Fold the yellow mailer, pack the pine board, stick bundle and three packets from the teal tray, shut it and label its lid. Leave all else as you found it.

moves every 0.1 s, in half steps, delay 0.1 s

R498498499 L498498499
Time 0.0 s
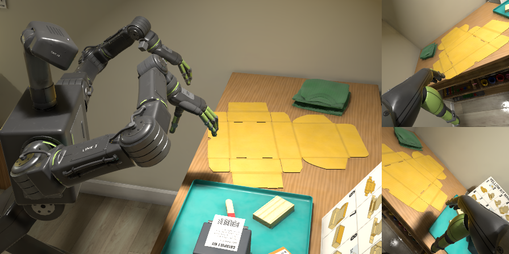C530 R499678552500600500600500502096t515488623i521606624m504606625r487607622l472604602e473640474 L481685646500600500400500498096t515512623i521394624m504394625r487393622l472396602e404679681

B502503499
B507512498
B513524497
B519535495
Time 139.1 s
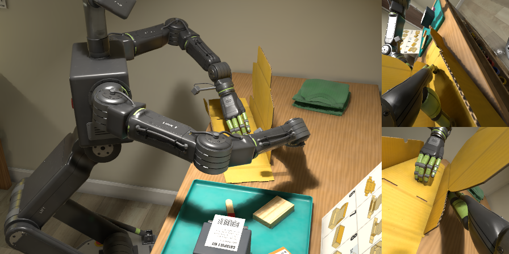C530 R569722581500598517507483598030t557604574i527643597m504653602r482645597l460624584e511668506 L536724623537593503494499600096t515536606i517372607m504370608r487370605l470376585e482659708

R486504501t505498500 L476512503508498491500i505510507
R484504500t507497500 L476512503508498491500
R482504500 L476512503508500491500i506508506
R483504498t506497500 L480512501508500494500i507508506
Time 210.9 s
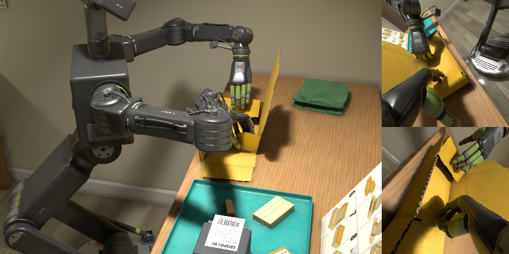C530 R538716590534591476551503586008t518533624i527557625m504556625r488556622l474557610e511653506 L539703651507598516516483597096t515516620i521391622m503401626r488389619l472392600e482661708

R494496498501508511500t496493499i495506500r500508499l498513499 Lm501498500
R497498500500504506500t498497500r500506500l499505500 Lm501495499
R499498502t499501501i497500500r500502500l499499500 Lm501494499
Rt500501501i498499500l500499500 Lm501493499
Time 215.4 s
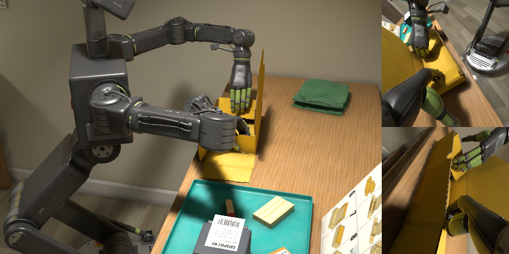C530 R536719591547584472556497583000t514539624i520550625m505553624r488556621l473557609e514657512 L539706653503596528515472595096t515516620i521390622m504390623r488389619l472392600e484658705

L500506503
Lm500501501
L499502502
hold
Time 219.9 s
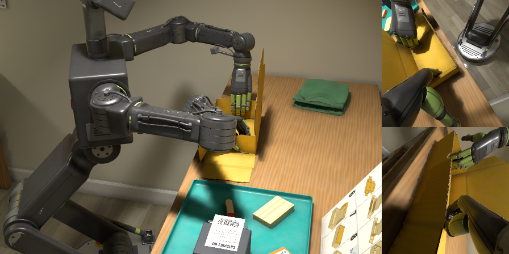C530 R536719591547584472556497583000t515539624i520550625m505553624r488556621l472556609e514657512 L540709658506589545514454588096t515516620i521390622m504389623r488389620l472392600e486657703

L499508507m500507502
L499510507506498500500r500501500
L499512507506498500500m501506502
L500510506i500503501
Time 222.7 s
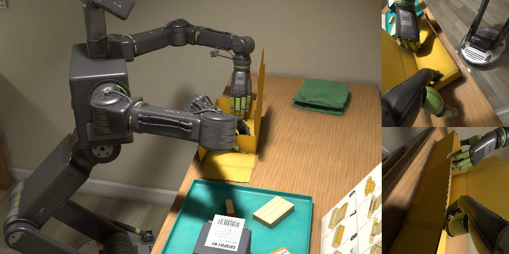C530 R536719591547584471556497583000t515538624i520549625m505553624r488556621l472556609e514657512 L539712655505592538515462591080t515497626i521402625m504401625r487391620l472405607e485660704

Lr500499500
hold
hold
Lr500501500
hold
hold
Lr500499500
Lr500499500
hold
Lr500501500
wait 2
Lr500499500
Ri499481490m500494497r500499500
hold
Lr500501500
Ri498483491
Li500503500
Lr500499500
hold
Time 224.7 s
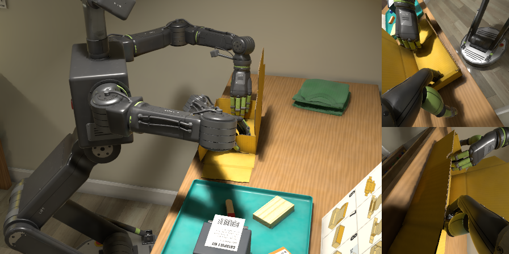C530 R536718591547584471556497583000t516538624i522549624m505553624r488556621l473556609e514657512 L539712655505592538515462591078t515496626i521403625m504402626r487390620l472406607e485660704

Ri497484492 Lt500499500i500503501m500504500l500501500
Lr500501500
hold
Ri497485493
Li500503500r500499500
hold
Rt508527488i498484492 Li500503500
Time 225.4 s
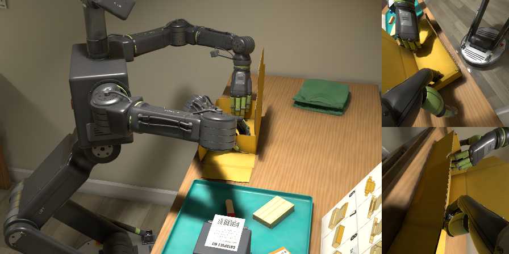C530 R536719591547584472556497583000t515538624i520549625m505553624r488556621l473556609e514657512 L539712655505592538515462591077t515495626i521404626m504403626r487390620l472407608e485660704

Lr500501500
Ri498483491 Lt500499500i500503501
Ri499481490 L500498500
L498498499497500500500r500499500
Ri498483491 L500500497494500500500
L498500496494500500500i500503500
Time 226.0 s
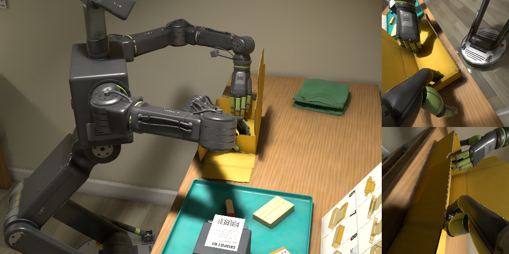C530 R536719591547584471556497583000t515538624i521549625m505553624r488556621l473556609e514657512 L539712654505593535515464592075t515494626i521405626m504404626r487390620l472407608e485660704

L498500496494500500500r500501500
L498500496493500502500m500502500l500501501
L500502497493500502500t500499500i500502500m500502500
L500502497494498500500i500502500m500502500r500499500
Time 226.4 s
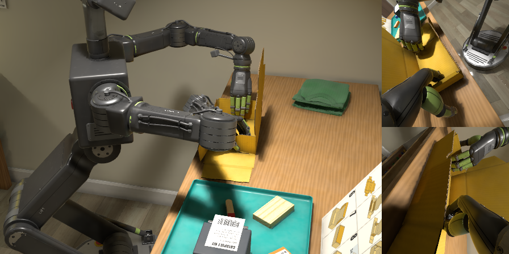C530 R536719591547584471556497583000t515538624i521549625m505553624r488556621l473556609e514657512 L539713653504595531515469594073t515494626i521407626m504406626r488391620l472408608e485662704

L498500496494498500500i500502500m500502500
L498500496494500500500t500499500i500502500m500502500l500501500
L500500497494500500500i500502500m500502500r500501500
L498500499494500500500t500498500m500502500l500501500
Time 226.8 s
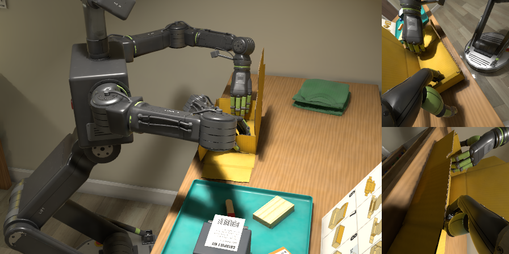C530 R536719591547584471556497583000t515538624i521549625m505553624r488556621l473556609e514657512 L539713653503596526515474595071t515493626i521408626m504407626r487391620l472409608e484663705

L497500497494500500500i500502500
L498502496494500500500m500502500r500499500
L498502496496500502500i500502500r500499500l500501501
L498500496496500502500t500499500m500502500e499498502
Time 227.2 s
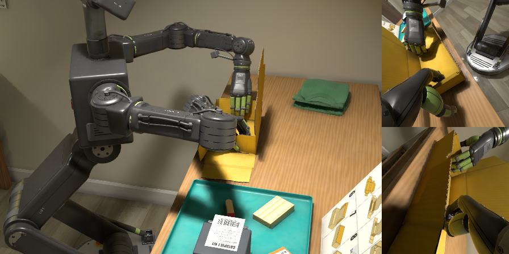C530 R536719591547584471556497583000t515538624i521549624m505553624r488556621l473556609e514657512 L539714652502597523515477596068t515492626i521410626m504409626r487390620l472409609e484664705

L500500494494500500500t500499499r500501500e499498502
L498500496494500500500t500498499i500502500m500502500l500502500
Rt504531485i498485493r500497499l500499500 L498502496494500500500t500498500i500502500m500502500
L498502496494500500500t500497500i500504500m500504500r500499500l500503500
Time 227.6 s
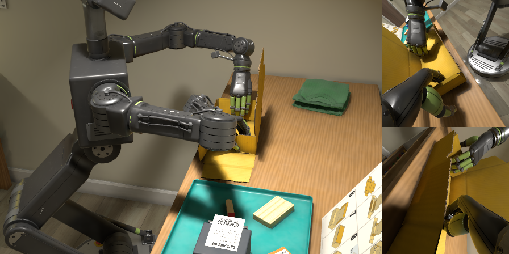C530 R536719591547584471556497583000t515538624i521549625m505553624r487556621l473556609e514657512 L538714651502598519515481597064t516490625i521411626m504410625r488391620l472412609e483664706

L498500496494500500500t500496500i500504500m500504500l500503500
hold
Lt500497500i500504500m500504500r500501500l500503500
Lt500497500i500504500m500504500l500503500
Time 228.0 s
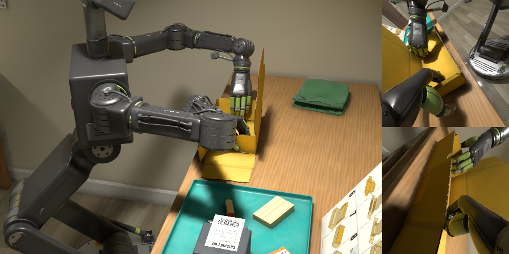C530 R536719591547584471556497583000t514539624i520550625m505553624r487556621l472556609e514657512 L538714650502599516515484598058t516486625i521414626m504413626r487390620l472416609e483665706

Lt500497499m500504499
Lt500497499i500504499m500504499r500499500l500502500
Lt500497499i500504499m500505499l500503500
Lt500497500i500505500m500505500l500503500
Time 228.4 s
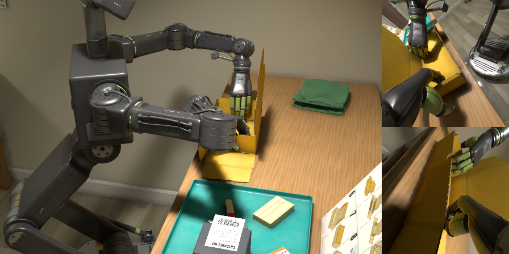C530 R536719591547584471556497583000t514539624i520550625m505553624r487556621l472556609e514657512 L538715650502599516515484598049t516482624i521418625m504417625r487390620l472420609e483665706

Lt500497500m500505500r500501500l500503500
Lt500496500i500505500m500505500l500503500
Lt500495500i500505500m500505500l500503500
Rt507530486i500483492l500498499 Lt500494499i500506499m500505499l500503500
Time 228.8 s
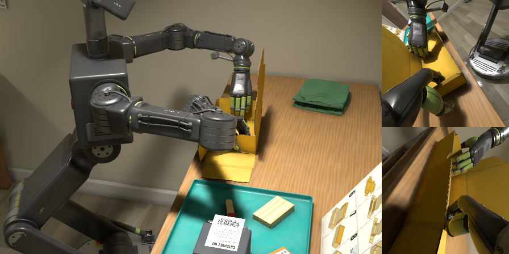C530 R536719591547584472556497583000t514539624i520550625m505553624r487556621l472556609e514657512 L538715650502599516515484598041t516477624i521422625m504421625r488391620l472423609e483665706

Lt500493499i500507499m500506499l500503500
Lt500493498i500508499m500506499l500503500
Lt500493498m500506499
Lt500494499i500507499m500506499l500503500
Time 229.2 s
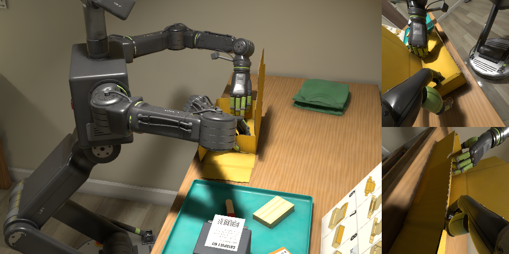C530 R536719591547584472556497583000t514539624i519550625m505553624r487556621l472556609e514657512 L538715650502599516515484598028t516469622i521426625m504425625r488391620l472427609e483665706

Lt500494499i500507499m500506499
L500498500497500500500t500495499i500508499
L500498500496500502500t501494498i499509498m500507499r500501500l500503500
L499498502t501494498i499509498
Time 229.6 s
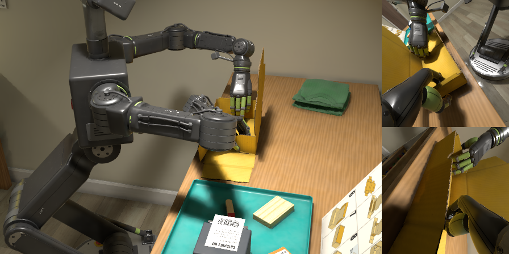C530 R536719591547584472556497583000t514539624i519550625m505553624r487556621l472556609e514657512 L538715650501599514516486598018t516462620i521430624m504429625r488392620l472430609e483666706

L499498502497500500500t500494498i500509498m501507499l500503500
L499498502496500499500t500496499i500509499r500506502l500502500
L499498502497498500500t500497500m500506499r500506502l501502500
L499498502496498502500t500498500i500508498m500505499r500506502l501502500
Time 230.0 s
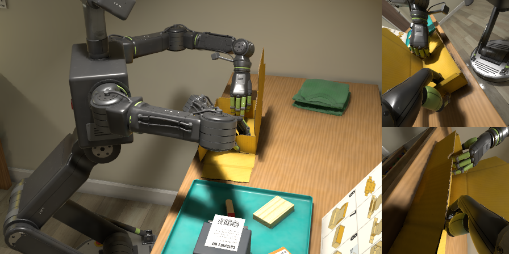C530 R536719591547584472556497583000t514539624i519550625m505553624r487556621l472556609e514657512 L538715649501599512515488598010t517458619i521434625m504432625r488398622l472433609e483666706

L499498502496500502500t500497500i500509498m500506499l500503500
L500498503497500500500t500496499l500503500
L499498502497500500500
L499498502497500500500t500495499i499508498m500505499
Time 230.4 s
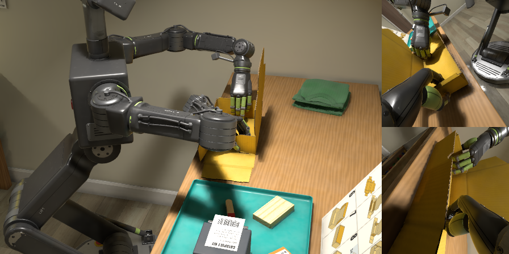C530 R536719591547584472556497583000t514539624i519550625m505553624r487556621l472556609e514657512 L538715649500600509516491598008t516457620i521436625m504434625r488399623l472435609e482667707

L500498500496500502500
Rt508529486i500482491 L498498499496500502500m500505498
L498498499496500499500t501494497i500508498m500506498
L498498499496500499500t501493497
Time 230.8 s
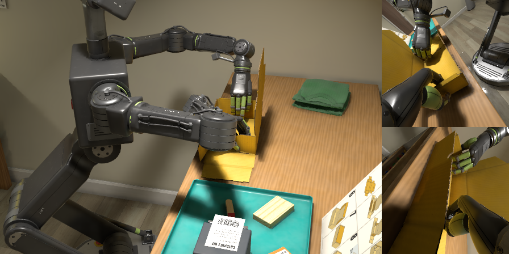C530 R536719591547584472556497583000t515539624i521550625m505553624r487555621l472556609e514657512 L538715649500600506516494599007t516458621i521437625m504436625r488399623l472435609e482668707

R498514493 L500498497497500500500t501492497
Ri498484492 L500498497496498502500
L498498496l500501500
L498498496497500500500
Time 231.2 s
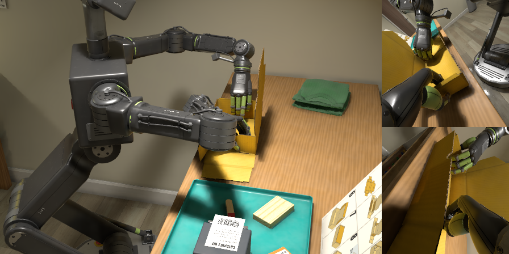C530 R536718591547584472556497583000t516538624i523549625m505553624r487555621l473556609e514657512 L538715649499600503515497599006t516458621i521438625m504436625r488399623l473435609e482669707

Ri497486493 L498498496496500499500t501491496
Rt503530485r501497499l500499500 L498498496494500500500t501490496l500501500
Lm501503499
L500498494497500500500
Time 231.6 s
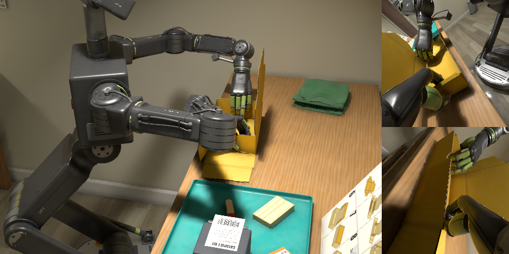C530 R536718591547584472556497583000t515538624i522549625m505553624r488555621l473556609e514657512 L538715649499600500515500599006t516458621i521438624m504437625r488399623l472436609e481670707

L500498494497500500500
Li500505499l500501500
hold
Lt501489495
Ll500502500
hold
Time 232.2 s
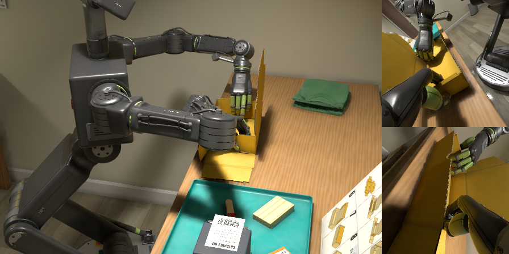C530 R536718591547584472556497583000t515539624i522549625m505553624r488555621l473556609e514657512 L538715649499600499515501599006t516459621i521439625m505437625r488399623l472437609e481670707

Lt502488495
Ll500502499
Rt505530485
hold
Ll500501500
hold
Ll501501500
hold
hold
Ll500501500
Lt502487495
Rt506530485
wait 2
L498500496
L498504496497500500500t502487494
L498508496494500500500
L498512499496500502500
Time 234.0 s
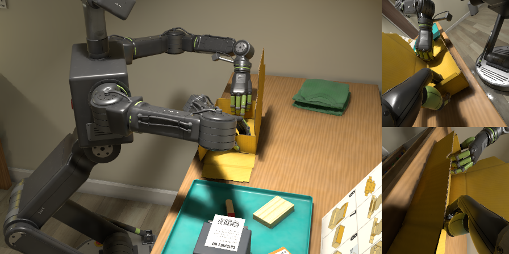C530 R536718591547584472556497583000t515539624i522549625m505553624r488555621l473556609e514657512 L538716649499600497515503599005t517458621i521438625m505437625r488399623l473436610e481671708

L498514499496500502500
L497516497496500502500
L498520499m499502500
L497522500497500503500t502489496
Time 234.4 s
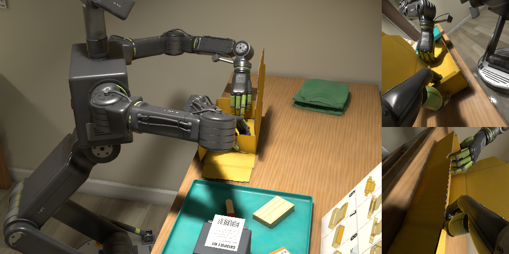C530 R536718591547584472556497583000t515539624i522550625m505553624r488555621l473556609e514657512 L538716649499600493515507599004t517457620i521438625m504437625r488399623l473435610e480672708

L497522500
Lm500503499
Rt507530485r500497499l499498500
hold
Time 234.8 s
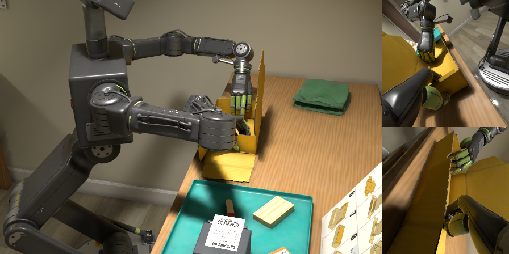C530 R536718591547584472556497583000t515539624i522550625m505553624r487555621l472556609e514657512 L538717649498600492516509598005t517457620i521438625m504437625r488399623l473435610e480673708

hold
L497518497
Rl500497499 L498520499
L497522500
L497522500
L497522500
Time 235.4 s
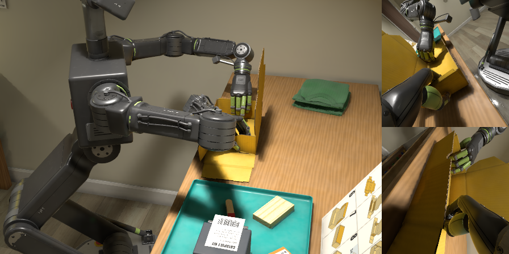C530 R536718591547584472556497583000t515539624i522550625m505553624r487555621l472556609e514657512 L538718649498600492516509598005t517457620i521438625m504437625r488399623l473435610e480673708

L499522502
hold
hold
L497516500501498498500
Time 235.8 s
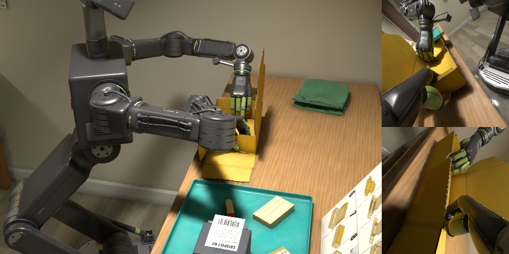C530 R536718591547584472556497583000t515539624i522550625m505553624r487555621l472556609e514657512 L538719649498600492516509598005t517457620i521438625m504437625r488399623l473435610e480674708

L497516500500498494500
L496516502499498492500
L496516502499498489500
L496516502498496487500e477504520
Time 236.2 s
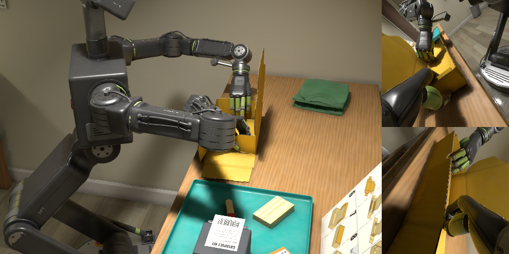C530 R536718591547584472556497583000t515539624i522550625m505553624r487555621l472556609e514657512 L538719649504599490516509598005t517457620i521438625m504437625r488399623l472434610e477675710

L494514500497496485500
L494512500497496482500t501489495l501504499
L494512500496498480500
Rt508530486l501497499 L496512502496498478500
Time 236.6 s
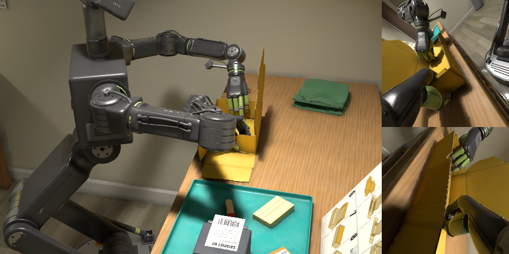C530 R536718591547584472556497583000t515539624i522550625m505553624r487555621l472556609e514657512 L538719649517598487515510598005t516457620i521438625m504436625r488399623l472434610e472675715

L496512502496496478500
L496514502496496478500
L497514503496496478500
L497514503496496480500
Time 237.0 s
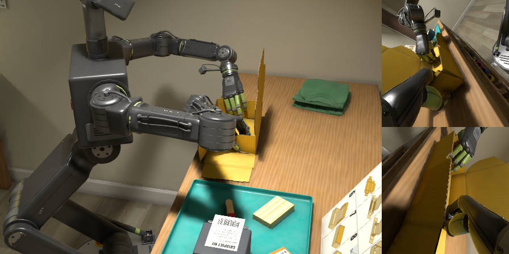C530 R536718591547584472556497583000t516539624i522550625m505553624r487555621l473556609e514657512 L538719649535592483516512598005t515457620i521438624m504436625r488399623l472433610e465677719

L497514503497496482500
L500514503497496485500
L500514503499498486500
L497516503499498486500
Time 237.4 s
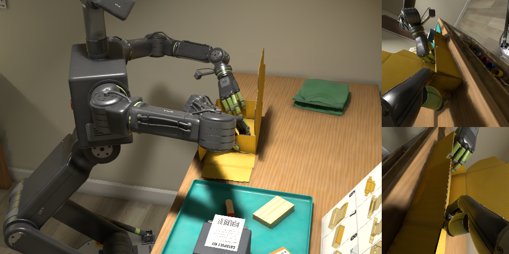C530 R536718591547584472556497583000t516539624i522550625m505553624r487555622l473556609e514657512 L538719649544588481515513598005t516457620i521438625m504436625r488399623l472433610e461679721

L497516503498498487500
Lt500493498i499508498m501506498l500504499
hold
Ll500503499
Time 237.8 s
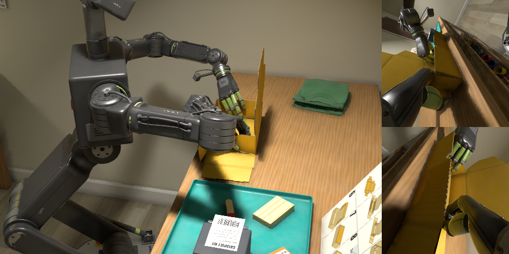C530 R536718591547584472556497583000t516539624i522550625m505553624r487555622l473556609e514657512 L538719649546587481515514598005t516458621i521439625m504437625r488399623l473433610e460679722

Lt501491497
Rt506523490i498489495m500495497r500498499l500498499 Lt501490496l500502500
R498510496500502500500t502508497i499496498m500498499r500499500l500499500
R498504499501502498500t500499500i500501500m500501500r500501500l500501500
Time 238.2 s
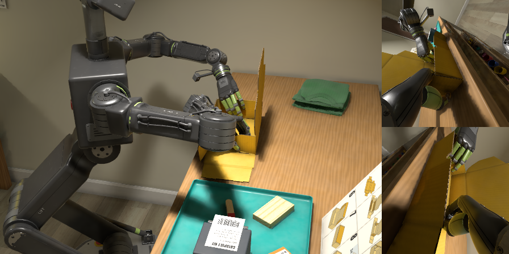C530 R536718591547584472556497583000t516539624i522550625m504553624r487556622l473556609e514657512 L538719649547586481515513598005t516458621i521439625m505437625r488399623l473433609e459679722

R497498500501500498500t500497500i500503500m500503500r500503500l500502500
R496490505503500497500t501500500i500501500m500501500r500501500l500501500
R493478508t501498500i500503500m500503500r500503500l500502500
R488470508t501494500i501510500m500506500r500506500l500506500
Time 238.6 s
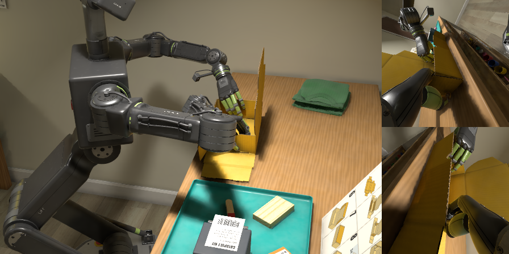C530 R535716592549583473556494583003t515535624i522552625m504555625r487558622l472559610e514656512 L538719649548586481515513598005t516458621i520439625m504437625r488399623l473433610e459679722

R481466510t500484500i500518501m500512500r500510500l500513500
R475462510t500494500i500509501m500506501r500504500l500507500
R471460512t499492500i499510500m500510501r500509500l500509500e506468518
R471460512t500497500r500506500
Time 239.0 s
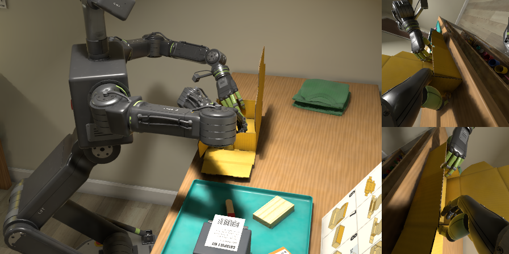C530 R530708594549583473556494583026t515525624i522566626m504566625r487566622l473569610e515651515 L538719649549585481515514598005t516458621i520439625m504437625r488399623l472434610e459679722

R473464516502504501500i499506500m500506500r500506500l500505500
R477472517503508505500t500499500
R482476521506516508500 Lt502489496
R488478524512524510500
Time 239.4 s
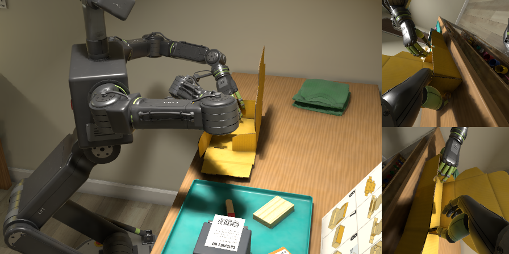C530 R525702597546585473560494580035t515522624i521572626m504571625r487572622l473574610e517647521 L538719649549585481515514598005t516458621i520439625m504437625r488399623l472434610e459679722

R488480526514528512500
R487484531515528513500
R488484535515528513500
R491484535514530515500e506494548
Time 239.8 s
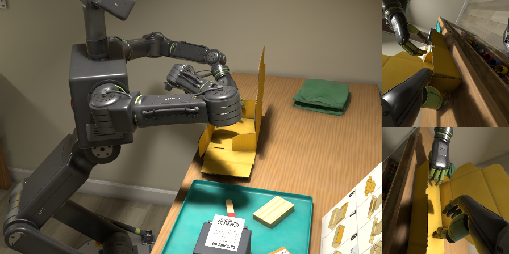C530 R522698604530592475577492563035t515522624i521572626m504572625r487572622l473574610e519647531 L538719649549585481515514598005t516458621i520439625m504437625r488399623l472434610e459679722

R493486536514530515500 Le496500502
R493488536515528513500
R494490532515528513500e503494537
R494494529514530512500e498482533
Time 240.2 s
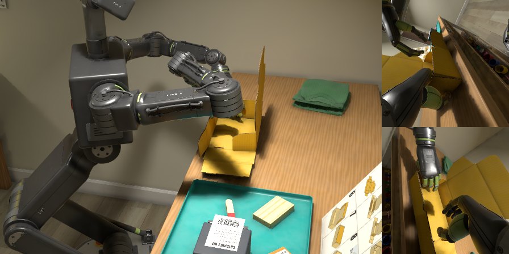C530 R520696612516597480589495546035t515522624i521572626m504572625r487572622l473574610e521646540 L538719649549585480515514598005t516458621i520439625m504437625r488399623l472434610e459678722

R495496530515530507500e497484534
R494500529515528507500e498486533
R496502526515526505500e497482531 L500516503501500498500t503489495m499505498
R496508523513526500500e497490531
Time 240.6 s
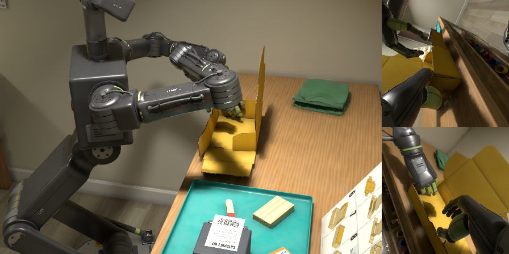C530 R518696618506599488597497524035t515522624i521572626m504572625r487572622l473574610e520642548 L538719649549585480515514598005t516458621i520439625m504437625r488399623l472434610e459679722

R495510522511524502500e495492530
R496510520511522502500e495484527
R497510516510520501500e496492523
R498512511510518501500e500506518
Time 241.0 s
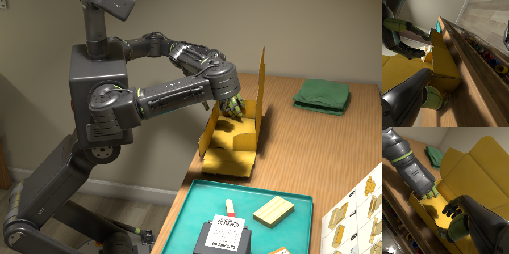C530 R517698624503600497600497504035t515522624i521572626m504572625r487572622l473574610e519640554 L538719649549585480515514598005t516458621i520439625m503437625r488399623l472434610e459679722

R498512509509516502500
R499514507506512502500
R502522504503506500500
R503526503
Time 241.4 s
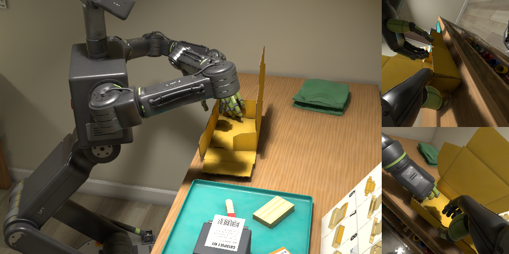C530 R517702626502600501600498495035t515522624i521572626m504572625r487572622l473574610e519643557 L538719649549585481515514598005t516458621i520439625m503437625r488399623l472434610e459679722

R503528503
R504526501
R501516498
hold
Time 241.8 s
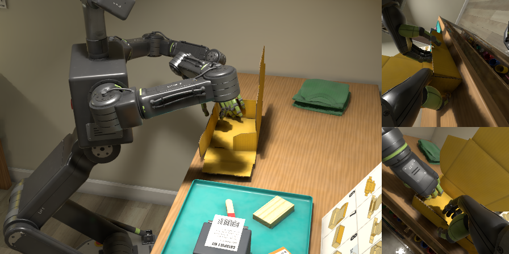C530 R518708627502600501600498495035t515522624i521572626m504572625r487572622l473574610e520647558 L538719649549585481515514598005t516458621i520439625m503437625r488399623l472434610e459679722

hold
hold
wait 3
R503500497 Lt503488495i501507498m500504499
hold
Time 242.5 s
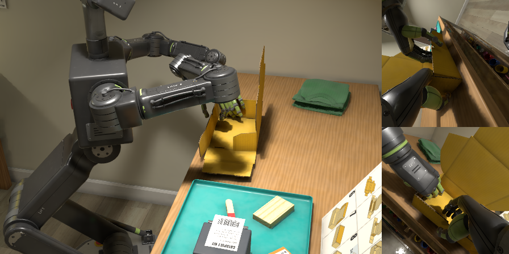C530 R518708626503600501600497495035t515522624i521572626m504572625r487572622l473574610e520647557 L538719649549585481515514598005t516458621i521439625m503437626r488399623l473434610e459679722

L499516502
R498498499
hold
R504498498
R508498497
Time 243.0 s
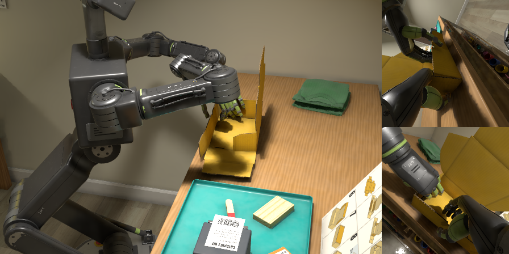C530 R518708626502600501600498495035t515522624i521572626m504572625r487572622l473574610e520647557 L538719649550585481515514598005t517458621i521439625m503437626r488399623l473434610e458679722

R508498497
R508498497
R510498498
R510498498
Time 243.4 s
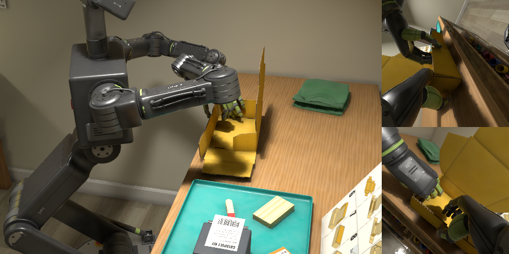C530 R520708626502600501600498495035t515522624i521572626m504572625r487572622l473574610e520647556 L538719649550585481515514598005t517458621i521439625m503437626r488399623l473434610e458679722

R508498497
R508498497
hold
Lt502487495
